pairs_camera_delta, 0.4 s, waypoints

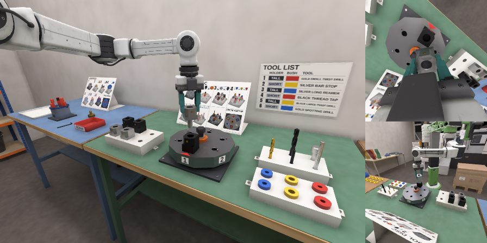R 27 -48 636, 3 93 35, -98 11 -19, 48. Base. Camera 415, -4 -93 -36

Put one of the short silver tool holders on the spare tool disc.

position x=+79 y=+35 z=-23 rotation rx=-0.3 ry=-13.2 rz=-5.3 grip=-10 | base forward=+0 left=+0 turn_left=+0.0
